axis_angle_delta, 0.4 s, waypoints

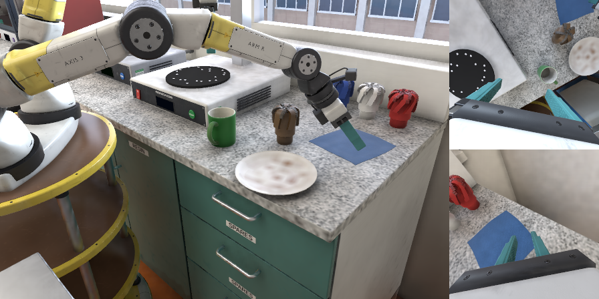R 942 -38 53, 60 1 -80, 1 -100 0, 36. L 573 189 264, 0 0 -100, 0 -100 0, 110. Camera 617 -862 499, -2 87 -49, 100 0 -4

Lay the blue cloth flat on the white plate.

right position: 0.0 -0.3 -3.9; rotation: -0.11 0.36 -0.93 1.4
left position: 0.0 0.0 0.0
